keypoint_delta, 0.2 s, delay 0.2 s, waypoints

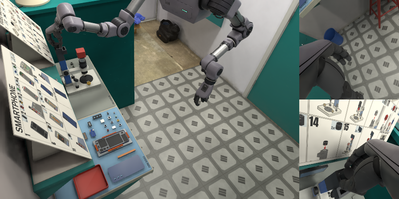R -482 680 1024, 1 100 0, -94 1 34, 27, tips 15 27 125, 22 69 125, 5 68 125, -12 42 57, -28 40 51. L 379 958 911, 31 94 16, 73 -34 59, 79, tips 15 0 124, 25 -93 125, 5 -94 126, -11 -40 66, -27 -38 59. Base. Camera 1857, 4 73 68, 100 -5 0

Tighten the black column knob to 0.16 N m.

R501500500502500542493499460t500495500i500503500m500504500r500498508l500498507 L500500500503499503496502498t500500500i500499500m500500500r500499499l500500500 B500500500
